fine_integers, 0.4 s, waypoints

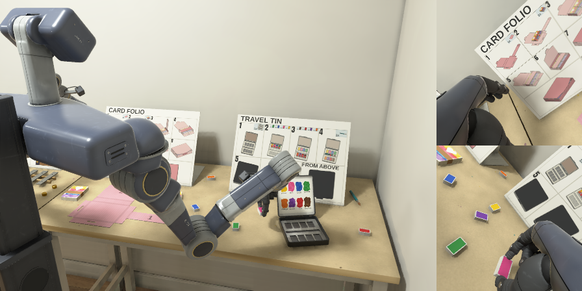R 494 -307 76, 3 6 -100, 75 66 6, 16, tips 15 24 124, 15 66 125, 7 44 69, -10 41 61, -22 40 55. L 427 420 238, 0 -1 -100, -97 -25 0, 96, tips 15 12 123, 21 -106 124, 4 -106 125, -13 -107 122, -28 -104 102. Base. Camera -427 -725 695, 79 49 -37, 53 -85 -2
49397,-30660,7599,12883,28614,971,1572,1508,2427,12423,1491,6636,12532,660,4362,6869,-1014,4111,6111,-2155,3986,5528,42746,42025,23804,24760,-19227,10,9600,1504,1200,12308,2110,-10567,12423,400,-10620,12530,-1254,-10689,12155,-2815,-10437,10222,0,0,0

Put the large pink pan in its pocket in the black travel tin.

53930,-38296,6628,13142,28131,1297,72,1509,3254,12236,1595,5827,12332,663,4367,6461,-1012,4205,5705,-2154,4107,5208,42727,42001,23820,24759,-19225,8,9600,1504,1200,12308,2110,-10566,12423,400,-10620,12530,-1255,-10689,12155,-2815,-10437,10222,-7,-9,0
